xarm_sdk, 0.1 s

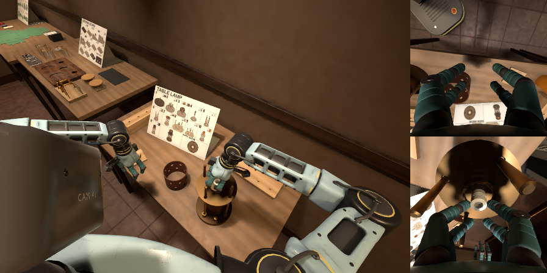R 421 -169 238, 7 29 -96, -98 21 -1, 27, tips 18 -21 131, 19 22 131, -19 16 129, -19 -17 130. L 479 157 195, 1 2 -100, 54 84 2, 45, tips 19 31 131, 19 -30 131, -19 -31 131, -19 31 131. Base. Camera 55 -135 857, 69 0 -72, 2 -100 2
right.set_servo_cartesian([421.4, -169.1, 238.0, -179.6, 17.2, -101.8])
right.set_gripper_position(203)
right.move_thumb(18.2, -21.1, 131.2)
right.move_index(18.6, 21.8, 131.1)
right.move_middle(-18.6, 16.0, 129.5)
right.move_ring(-18.6, -16.7, 129.8)
left.set_servo_cartesian([478.8, 156.6, 194.6, 178.7, 0.0, 147.4])
left.set_gripper_position(346)
left.move_thumb(18.9, 31.2, 131.1)
left.move_index(18.6, -30.5, 130.7)
left.move_middle(-18.6, -30.9, 131.3)
left.move_ring(-18.6, 30.5, 131.1)
base.move(0.0, 0.0, 0.0)

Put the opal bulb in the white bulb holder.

right.set_servo_cartesian([421.0, -169.5, 280.2, -179.6, 17.1, -101.8])
right.set_gripper_position(195)
right.move_thumb(18.4, -20.6, 131.1)
right.move_index(18.6, 21.1, 131.0)
right.move_middle(-18.6, 21.1, 130.5)
right.move_ring(-18.6, -19.4, 130.5)
left.set_servo_cartesian([478.7, 156.7, 194.7, 178.6, 0.0, 147.4])
left.set_gripper_position(347)
left.move_thumb(18.9, 30.3, 131.3)
left.move_index(18.6, -30.2, 130.7)
left.move_middle(-18.6, -30.3, 131.4)
left.move_ring(-18.6, 30.9, 131.2)
base.move(0.2, 0.0, 0.0)
